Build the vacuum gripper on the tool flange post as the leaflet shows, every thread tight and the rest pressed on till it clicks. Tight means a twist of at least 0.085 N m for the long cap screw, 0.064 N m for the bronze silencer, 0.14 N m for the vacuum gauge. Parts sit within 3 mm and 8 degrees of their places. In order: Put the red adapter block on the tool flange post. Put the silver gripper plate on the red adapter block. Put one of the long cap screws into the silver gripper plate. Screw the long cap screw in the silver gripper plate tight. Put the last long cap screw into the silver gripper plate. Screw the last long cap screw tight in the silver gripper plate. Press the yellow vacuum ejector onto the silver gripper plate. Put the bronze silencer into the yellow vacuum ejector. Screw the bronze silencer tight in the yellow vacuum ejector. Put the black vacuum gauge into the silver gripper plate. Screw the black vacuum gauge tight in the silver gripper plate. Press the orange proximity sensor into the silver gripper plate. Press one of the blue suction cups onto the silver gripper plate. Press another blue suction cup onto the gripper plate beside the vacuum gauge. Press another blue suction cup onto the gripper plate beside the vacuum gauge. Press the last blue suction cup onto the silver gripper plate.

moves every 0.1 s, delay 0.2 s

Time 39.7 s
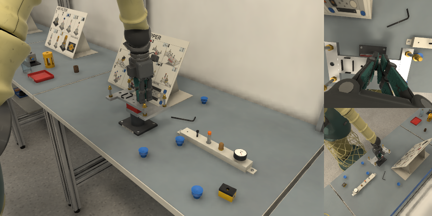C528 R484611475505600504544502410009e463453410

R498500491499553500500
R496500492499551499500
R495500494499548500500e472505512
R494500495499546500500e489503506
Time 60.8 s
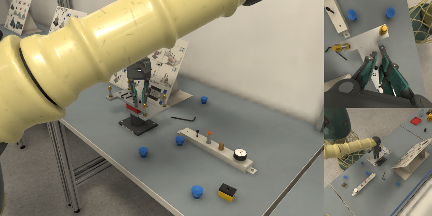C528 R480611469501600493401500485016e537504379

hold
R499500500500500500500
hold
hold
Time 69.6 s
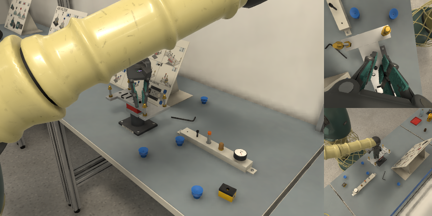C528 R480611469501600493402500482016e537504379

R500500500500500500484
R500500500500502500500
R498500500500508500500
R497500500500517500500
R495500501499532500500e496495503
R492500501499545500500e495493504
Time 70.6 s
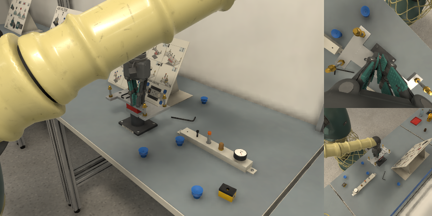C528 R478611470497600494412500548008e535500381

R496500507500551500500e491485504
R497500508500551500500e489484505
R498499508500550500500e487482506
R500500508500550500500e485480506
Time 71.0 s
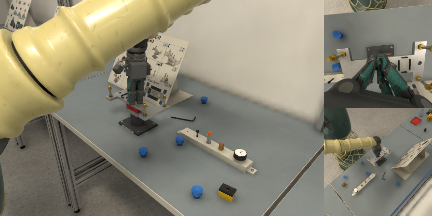C528 R476611472493600498472500596008e531494383

R501500508500550499500e483478508
R503500507500551499500e481477508
R504500506501551499500e477474509
R505500505501552499500
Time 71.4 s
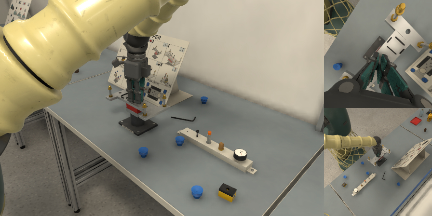C528 R476611475493600503548501588008e524486386

R506500504500553500500
R507500502499554500500e466472514
R507500501500555499500e462472516
R507500499500556499500
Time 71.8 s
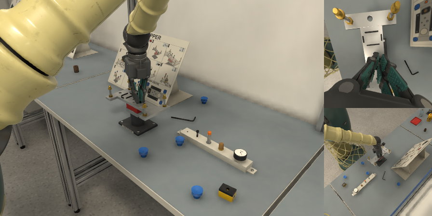C528 R478611477497600507596501526008e513474390

R507500497499556499500
R506500496499556499500e453477520
R505500494499556499500e454480519
R503500493500556499500e453483519
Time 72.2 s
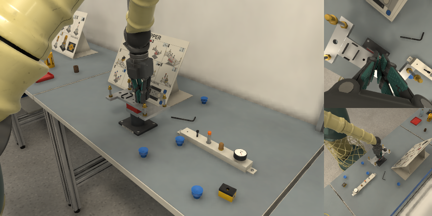C528 R482611477503600506583501444008e496463397

R501500492500555499500e454486519
R499500492499555499500e456490519
R498500492499556500500e458493518
R495500492499556500500e460495516
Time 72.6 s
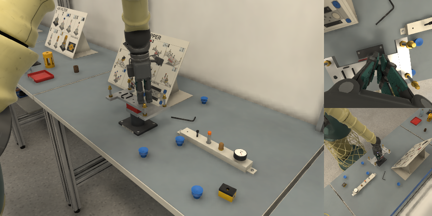C528 R484612474507600502512501401008e477455404

R494500493499555499500e462497515
R493500494499554500500
R492500495499551500500
R493500497499539500500
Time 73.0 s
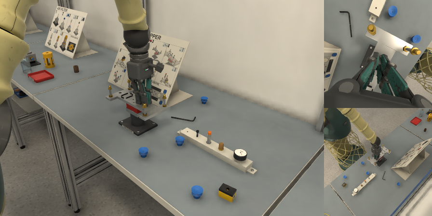C528 R483612470505600496432500427008e460453411

R495500499499524500500
R497500499500512500500
hold
hold
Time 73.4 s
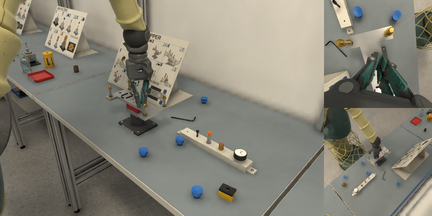C528 R481612469502600493402500479008e448453416

R499500500499498500514
R499500500499497500508
R500500500500491500500e510499497
R502500501500483501500
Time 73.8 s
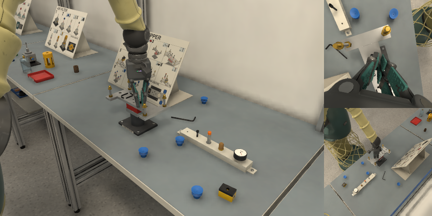C528 R480611469502600493402500482010e447453416

R505499502500469501500
R506499504500456500500
R505499506500449500500e530500487
R505499506500447500500e535502485
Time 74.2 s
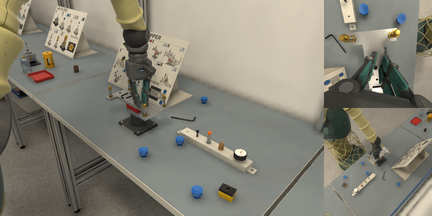C528 R481611470503600493410500456016e453452414

R504500507500446500500e536503485
R502500507500446500500e537505486
R500500508500446500500e538507485
R499500508501446500500e539510484
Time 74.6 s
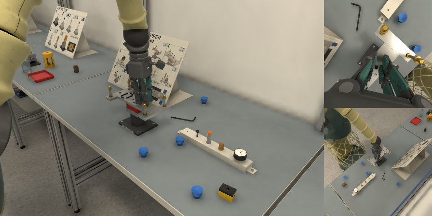C528 R483611472507600498471500404016e468453408

R498500507500447500500e541513483
R496500506500447500500
R494500506500446501500
R493500504500446500500e544523482
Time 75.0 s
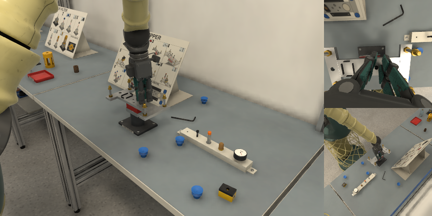C528 R483611476506600503551500414016e485458401

R493501503500448500500e542525483
R492501501500452500500e536525486
R494501501500465501500e526518490
R496501500500478501500e516512494
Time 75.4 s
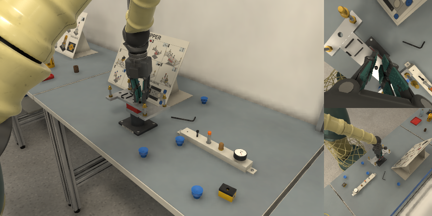C528 R480611478502600507598500480016e504468394

R497500500500489500500e508506497
hold
hold
hold
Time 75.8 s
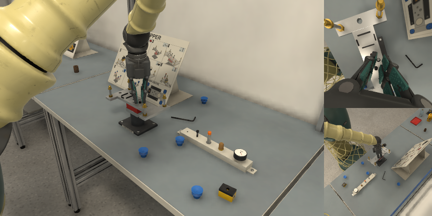C528 R479612478499600507598500518016e512473391

hold
R500500500500500500484
R500500500500501500500
R500500500500508500500
R501500500500517500500
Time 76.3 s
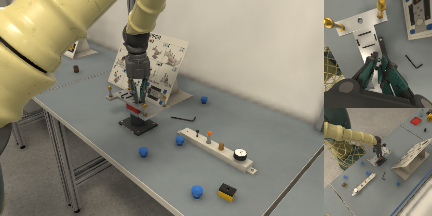C528 R479612478499600507598500518008e512474391

R503500500500531500500
R505500499500544500500e469479512
R506500497500551500500e463477514
R506500495500554500500e458477517
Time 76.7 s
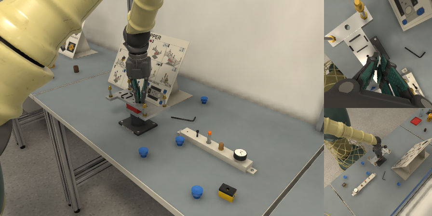C528 R480612478501600507598500482008e506469393

R504500494499555499500e455478519
R503500493499555499500e454481520
R502500492499555500500e455485519
R501500492500556500500e457488518
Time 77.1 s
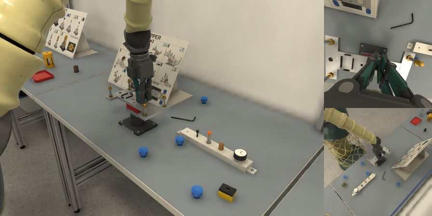C528 R483612476506600504555500416008e490460399

R499500492499556499500e458491517
R498500493499555499500e459494517
R497500493499554500500e462496515
R496500493500553500500e466497514
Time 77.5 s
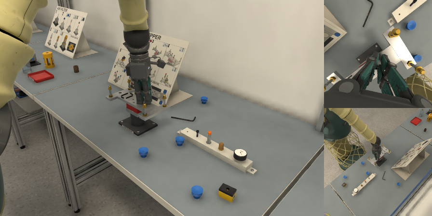C528 R483612472506600498473500404009e472454407

R495500494499552500500e468498513
R495500495499549500500e471500512
R495500497499536499500e478501509
R497500498500522499500e486501506
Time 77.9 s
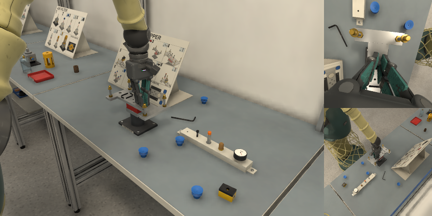C528 R482612470503600494411500454009e456453413

R499500499500511500500
hold
hold
R500500499500499500518
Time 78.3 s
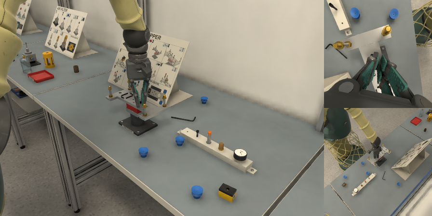C528 R480612469501600493402500482008e450453415

hold
hold
hold
R500499501
